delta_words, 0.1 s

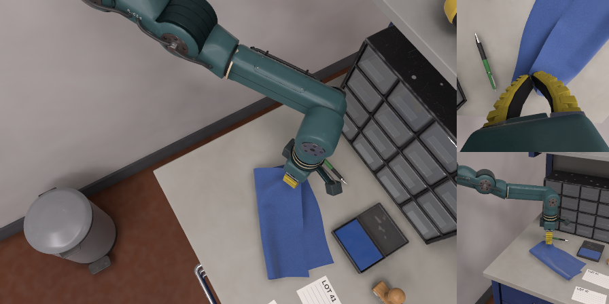R 163 813 282, 0 100 0, -64 0 -77, 2. Camera 863, 1 92 39, 100 -1 0

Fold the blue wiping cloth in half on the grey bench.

R right 11 up 6 away 12 ccw 8 open 3
